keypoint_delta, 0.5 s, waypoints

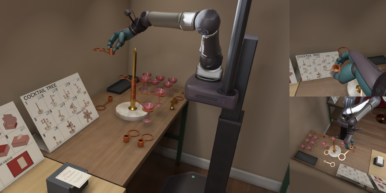R -150 315 1296, -44 82 -38, -64 1 76, 23, tips 15 28 124, 22 67 125, 6 66 125, -10 43 56, -22 42 51. Base. Camera 775, 2 41 91, 100 -6 0

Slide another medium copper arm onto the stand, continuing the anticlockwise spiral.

R523456620570500483570500431t503530488i499484495m499485494r500500500l500500500 B500500500
